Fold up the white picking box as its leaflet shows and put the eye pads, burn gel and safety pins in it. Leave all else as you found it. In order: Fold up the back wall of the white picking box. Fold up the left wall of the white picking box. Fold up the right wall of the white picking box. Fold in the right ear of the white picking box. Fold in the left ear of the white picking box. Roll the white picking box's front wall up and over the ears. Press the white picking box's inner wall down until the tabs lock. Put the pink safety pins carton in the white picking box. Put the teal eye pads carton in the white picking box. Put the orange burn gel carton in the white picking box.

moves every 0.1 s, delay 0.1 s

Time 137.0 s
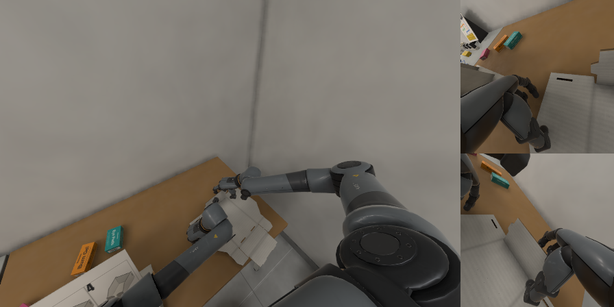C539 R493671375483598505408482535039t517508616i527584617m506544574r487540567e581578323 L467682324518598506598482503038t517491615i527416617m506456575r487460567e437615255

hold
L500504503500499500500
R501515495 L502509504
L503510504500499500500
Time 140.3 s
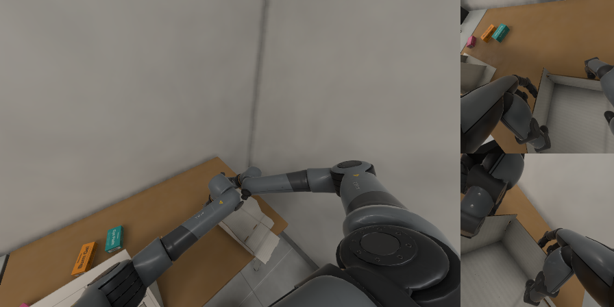C539 R494671375482598505408482535039t517508616i527584617m506544575r487540567e582577323 L486663341540591511591459508039t517491615i527416617m506456575r487460567e442603271

Rm500500503 L505504507e503494507
hold
L502503504
R502515495 L498502500
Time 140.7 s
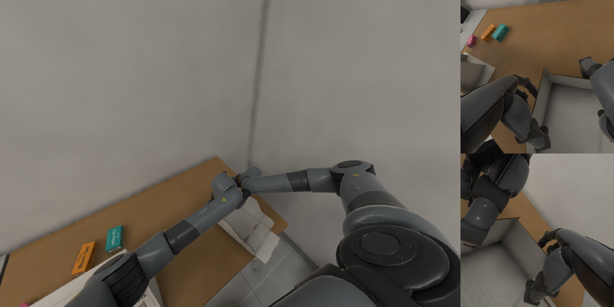C539 R494671375482598505408482535039t517508616i527584617m506544575r487540567e582577323 L487663343540591511591459508039t517491615i527416617m506456575r487460567e443601272

L494501496
L490500493
L489499493i500499500
Rm500499503 L493499496i500498500
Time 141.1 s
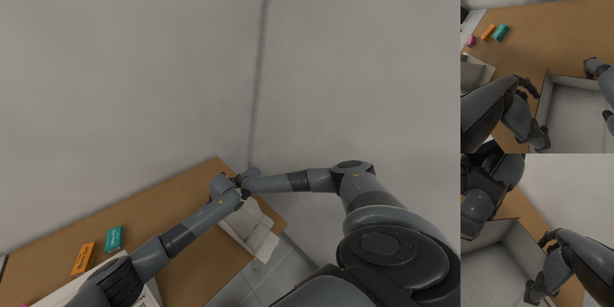C539 R493671374482598505408482535039t517508616i527584617m506544575r487540567e582577323 L485663340541591511591458507037t517491615i527419617m506456575r487460567e438603269

Li500497500
R502515495 L499502501
Li500499500
R502513495m500500504 L499499502
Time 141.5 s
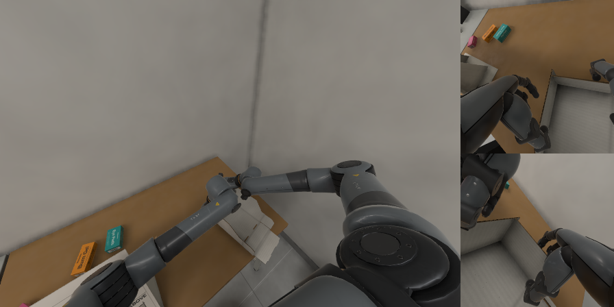C539 R493671374482598505408482535038t517508616i527584617m506543574r487540567e582577323 L484663339541591511591458507039t517491615i527416617m506456575r487460567e437604269

R500505497 L499487501500503501500
R497494500 L499477500501507503500t500502502i500498502
R496479501 L500481500502515506500e489490507
R499468502500501499500t500501500i500499500m500501499 L501490499504524509500t500502503i500498503e482482512
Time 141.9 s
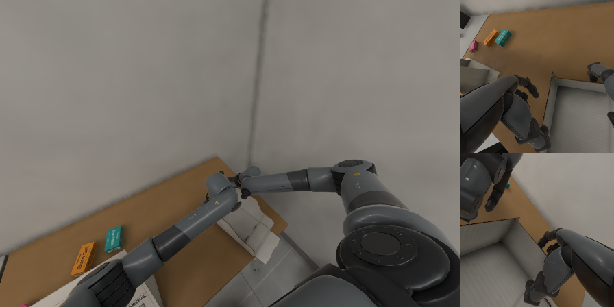C539 R493668373484599503408484535038t517508616i527584617m506543578r487540567e583575322 L483656338539592509592461500040t517492616i527415618m506456575r487460567e434601269

R509474504499505498500t500501499i500499499m500501497 L500495497504528510500t500502503i500499503e481482510
R517485508498510498500t500502497i500498497 L499497496504528510500i500498503e484487506
R523496511498515497500t500505500i500495500m500500498r500500499 L499499496504527510500t500502503i500498503e485489503
R528505512497518496500t500502497i500499497r500500501 L500500497504527510500i500498503e486489503
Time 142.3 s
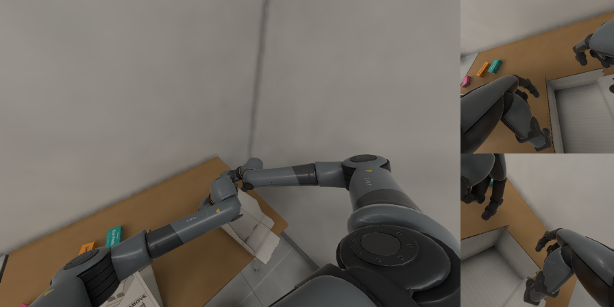C539 R498659376487599503412487545036t517510614i527582615m506544575r487540567e589572320 L481654338526597501588477459044t517495620i527412622m506456575r487460567e427595273

R528507511497519496500t500504499i500497499r500500499 L500500498505528510500t500502503i500498503
R527508510498519496500t500509499i499491498m500500497r500500498 L501500498505528510500t500502503
R525509508497519496500t500501499i500500499m500500501r500501500 L502500498504528509500t500503502i500498501
R522511506497519496500t500506499i499494498m500500499r500500499 L502501498504528507500t500503501e485486503
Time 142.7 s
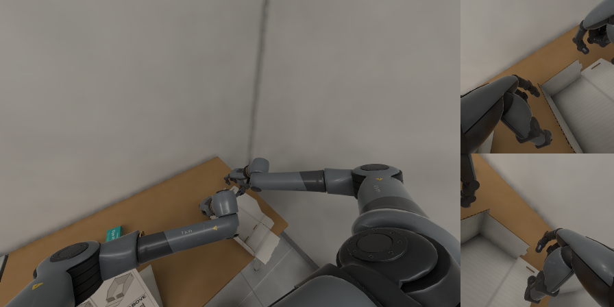C539 R511662380494600500430496572025t517517613i526575614m506544573r487540565e592577315 L480654338509600500561495421049t517498624i528409625m506456575r487460567e421590274

R520512504497519497500t500495497i501504497m500500502r500500502 L501502499503528502500t500504500i500497500
R518514502496519498500t500498500i500501500r500500501 L500502501500528496500t500504500i500496500
R517515501496519498500t501507498i500494498m500500499r500500499 L500501502499529493500t500504500i500496500
R517516500496519498500t500502497i500498498m500500501r500500501e499510495 L500501502499529493500t500504500i500497500e475485492
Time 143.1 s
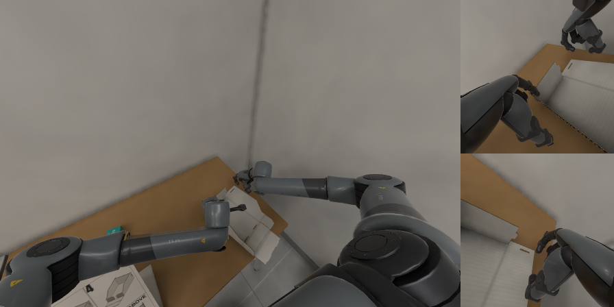C539 R519667381497600496451502587028t517515611i527577612m506544575r487540567e593582311 L480654339509600499527496404055t516502624i528405625m506456575r487460567e411584272

R516516500496519498500i500500497m500500501r500500501 L502501502499529493500t500504500i500497500
R517517500496519498500i500500499m500500501r500500501 L503501503500529493500t500503500i500497500
R517518500496519498500t500501499i500496499 L503502503499529493500t500503500i500496500e487483499
R517517501497519498500t500508498i499490497m500500497r500500497 L502502504499529493500t500503499
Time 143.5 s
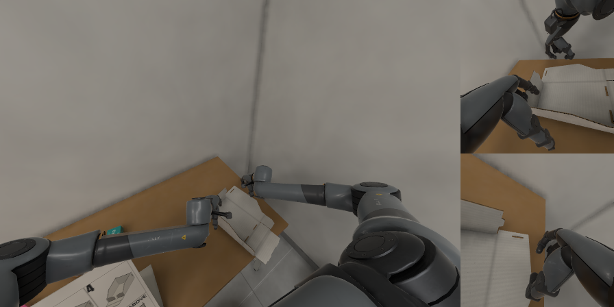C539 R525674381498600490479509597024t517518608i526573609m506544575r487540567e592587310 L482655341516598492482495402062t516507624i528401625m506456575r487460567e404577271

R513516500497517499500t500502500i500498500m500500499r500499500 L502503505499529493500t501504499i501497499
R510515500497513499500t500503499i500497499r500499500 L503503504499528493500i500497499e507465518
R506512500498507499500t500500501i500503501m500500502r500500501 L503501504499521494500t500504499i500496499e512463520
R502508500500502499500m500500501 L502500504499514496500e516469518
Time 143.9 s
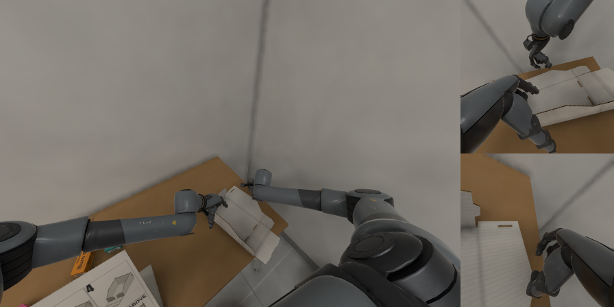C539 R530681381497599486502514599017t518522607i526568608m506544574r487540566e590591309 L484657344519597483442498418067t517511623i529398625m506456575r487460567e406564277

R500506500 L503501501499512497500e523466520
R500507500 L505501499499512497500
R500507499 L502501501500510497500
R501504500 L497497506501505499500e553461517
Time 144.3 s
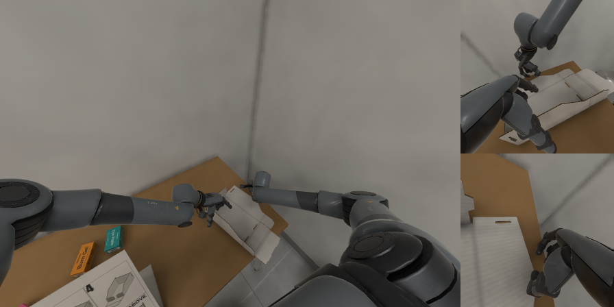C539 R531683381498599486502514599017t518523608i526570609m506544575r487540566e589592309 L487657345521595479428501431071t516513622i529395624m506456575r487460567e424544288

L497498503e525484506
Le505497501
hold
hold
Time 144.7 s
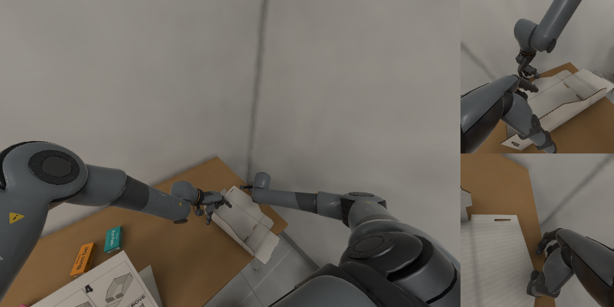C539 R530685381497599486502514599017t518523608i526570609m506544575r487540566e587593308 L485657346521595478426501433071t516513622i529395624m506456575r487460567e429541289

hold
hold
hold
hold
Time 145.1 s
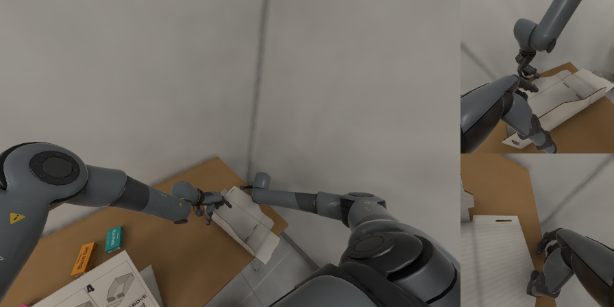C539 R530685381498599486502514599017t518523608i526570609m506544575r487540566e587593308 L485658345521595478426501433071t516513622i529395624m506456575r487460567e429541289

hold
hold
hold
Lm500500507r500500502
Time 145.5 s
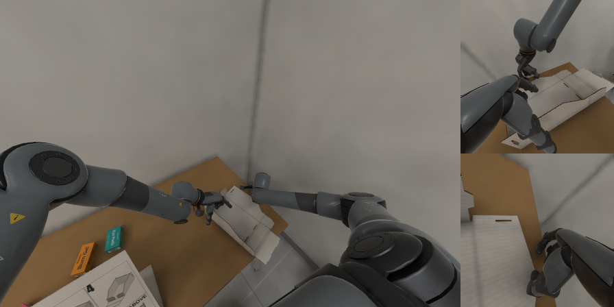C539 R530685381498599486502514599017t518523608i526570609m506544575r487540566e588593308 L486658346521595478426501433071t516513622i529395624m506456575r487460567e430541289

Lm500493525r500500518
Li500499500m500468544r500486542
Lm500445540r497454551
Lm500450522r495440535
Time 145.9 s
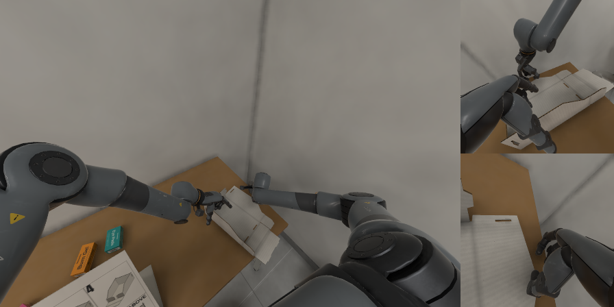C539 R530685381498599486502514599017t518523608i526570609m506544575r487540566e588593308 L486658346521595478426501433086t516513622i529394624m506428620r487446610e430541289

Lm500467505r496453512
Lm500485500r498475500
Lr499488498
L500503500t500496501i500504501m500505500r500501499
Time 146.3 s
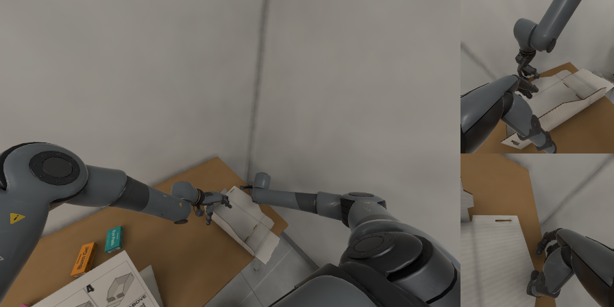C539 R530685381498599486502514599017t518523608i526570609m506544575r487540566e588593308 L486658345521595478426501433096t517513622i529395624m506394625r482397622e430541289

L499512500i499505501m500505500r500502499e495515500
L499519500t500492502i499508501m500507500r501506499e492522499
L500521500t500489501i499508499m500509500r501509500e495524500
L501519500t500486501m500512500r501512500e498522500
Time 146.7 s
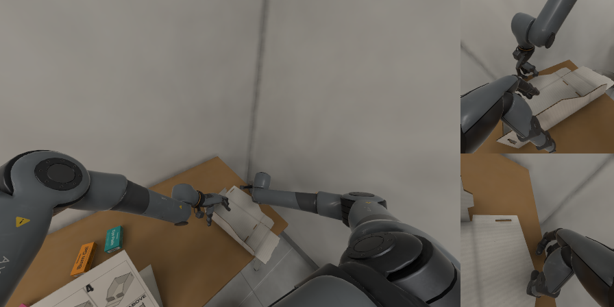C539 R530684381498599486502514599017t518523608i526570609m506544575r487540566e588593308 L485663346521595478426501433087t517507623i528406627m506401625r483401621e428548289

L502514500t500489500m500512500r501512500e497518499
L501508501t500490500i500504499m500512500r501512500e497510498
L500504500t500490500i499510500m500512500r501511500e498506499
Lt500490500i499511500m500505500r500505500e498502499
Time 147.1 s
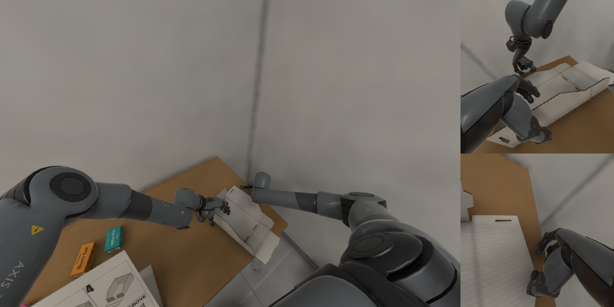C539 R530684381498599486502514599017t518523608i526570609m506544575r487540566e588593308 L486669346521595478426501433062t517492624i527412625m506416625r484417621e427554289

Lt500501500i500501500r500503500
Lt501491499i500504499m500504499r500504500
Lt500499500i500504500m500504500r500503500
Lt500496500m500505500r500505500
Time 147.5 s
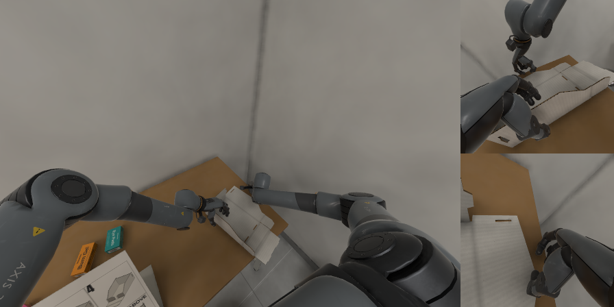C539 R530685381498599486502514599017t518523608i526570609m506544575r487540566e588593308 L486669346521595478426501433047t517484624i527420625m506422624r485423621e427554289

Lt500496500i500505500m500505500r500505500
Lt500496500i500505500m500505500r500505500
Lt500496500i499505500m500505500r500505500
Lt500496500i500505500m500505500r500505500
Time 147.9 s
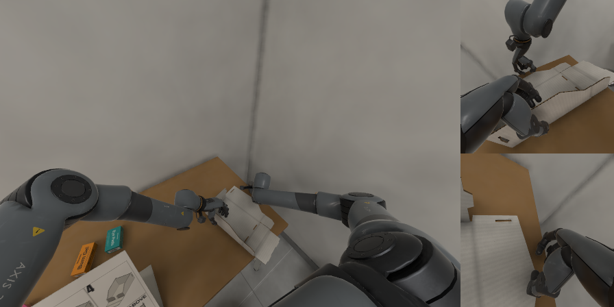C539 R530685381498599486502514599017t518523608i526570609m506544575r487540566e588593308 L486669346521595478426501433036t517480624i526427625m506429625r485429621e427554289

Lt500495500i499505500m500505500r500505500
Lt500495500i499505500m500505500r500505500
Lt500495500i500505500m500505500r500505500
Lt500495500i499505500m500505500r500505500
